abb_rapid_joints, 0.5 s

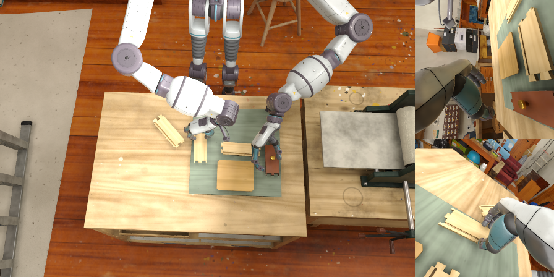R joints 79 14 -102 87 61 -109 164, 601 -7 40, -1 0 -100, 7 -100 0, 39, tips 21 31 153, 30 88 155, 6 93 154. L joints 39 57 -54 109 -2 -38 10, 717 301 126, 67 41 -61, -60 79 -13, 75, tips 22 -10 153, 30 -106 155, 6 -106 154. Torso joints 560. Base. Camera 1197 115 1636, -34 -5 -94, -11 99 -2
T_ROB_R: MoveAbsJ [78.8,14.1,-102.1,86.9,61.0,-108.8,163.8], vmax, fine, tool0;
T_ROB_R: g_MoveTo 38.5;
T_ROB_R: Set_thumb [21.1,31.4,152.7];
T_ROB_R: Set_index [29.9,87.8,154.6];
T_ROB_R: Set_middle [6.1,92.9,154.3];
T_ROB_L: MoveAbsJ [39.0,56.5,-53.9,109.3,-1.8,-38.2,9.6], vmax, fine, tool0;
T_ROB_L: g_MoveTo 74.9;
T_ROB_L: Set_thumb [21.7,-10.3,153.1];
T_ROB_L: Set_index [29.8,-105.6,154.8];
T_ROB_L: Set_middle [6.1,-105.6,154.5];
Set_torso [559.9];
Set_base [0.0,0.0,0.0];

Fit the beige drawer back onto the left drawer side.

T_ROB_R: MoveAbsJ [79.6,14.6,-101.0,88.2,61.7,-110.2,163.8], vmax, fine, tool0;
T_ROB_R: g_MoveTo 23.8;
T_ROB_R: Set_thumb [23.2,48.9,148.4];
T_ROB_R: Set_index [30.0,76.2,152.1];
T_ROB_R: Set_middle [6.1,86.8,153.3];
T_ROB_L: MoveAbsJ [39.0,56.5,-54.0,109.2,-1.8,-38.2,9.6], vmax, fine, tool0;
T_ROB_L: g_MoveTo 75.2;
T_ROB_L: Set_thumb [21.5,-9.8,153.1];
T_ROB_L: Set_index [30.0,-106.5,154.4];
T_ROB_L: Set_middle [6.2,-105.8,154.5];
Set_base [-0.1,-0.1,0.0];
